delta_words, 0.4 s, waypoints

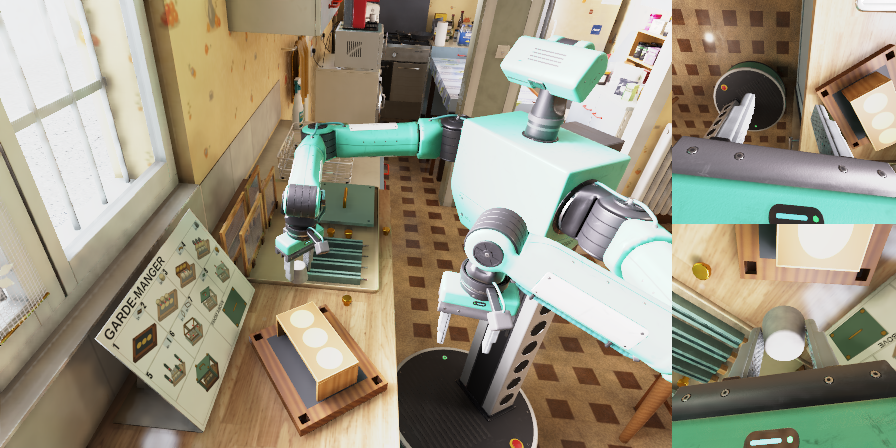R -67 674 788, -6 100 6, -71 0 -71, 45. L 235 539 467, 0 100 1, -97 0 24, 63. Base. Camera 837, 2 56 83, 100 -4 0

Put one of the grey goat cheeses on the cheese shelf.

R right 15 up 10 near 90 ccw 1 close 6 L near 1 tipaway 0 B500500500
